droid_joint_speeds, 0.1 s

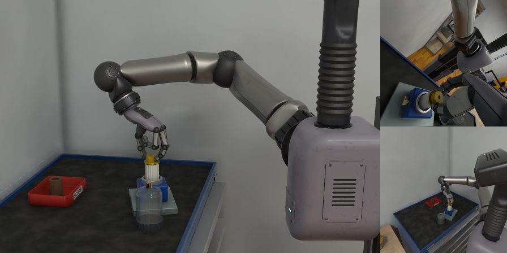R joints 133 52 50 88 -37 -112 -127, 401 -237 123, 0 0 -100, -93 37 0, 21, tips 13 21 104, 20 55 105, 5 55 105, -9 34 56. Torso joints 772. Base. Camera 331 1065 532, -1 -97 -25, -100 1 0

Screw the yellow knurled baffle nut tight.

[0.29, 0.38, -0.24, 0.16, 0.26, 0.62, 1.22, 0.98, 0.011, 0.088, -0.058, -0.009, -0.052, -0.026, -0.001, -0.045, -0.028, 0.000, 0.000, 0.000, 0.000, 0.000, 0.000, 0.00]
